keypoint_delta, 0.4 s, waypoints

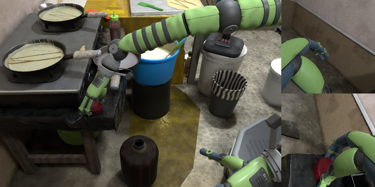R -179 653 647, -20 97 15, -60 0 -80, 61, tips 15 4 145, 23 80 143, 6 80 143. L 118 480 262, -70 58 42, 54 5 84, 118, tips 15 27 141, 23 -110 144, 6 -110 144. Camera 1164, 0 67 74, 100 0 0

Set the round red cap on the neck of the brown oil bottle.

R506484502489500487507499512t501513502i499491499m500493499 L500500500500500500500500500
